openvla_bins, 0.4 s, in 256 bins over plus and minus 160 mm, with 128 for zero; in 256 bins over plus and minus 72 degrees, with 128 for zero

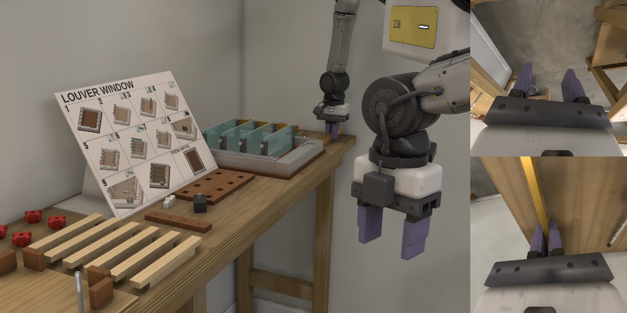R 321 -74 1774, 1 96 28, -89 -13 44, 8. L 199 105 683, 0 96 27, 66 21 -73, 52. Base. Camera 453, 0 -96 -28

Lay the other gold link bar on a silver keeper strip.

128 126 127 128 128 128 1 128 128 128 128 128 128 141 128 128 128
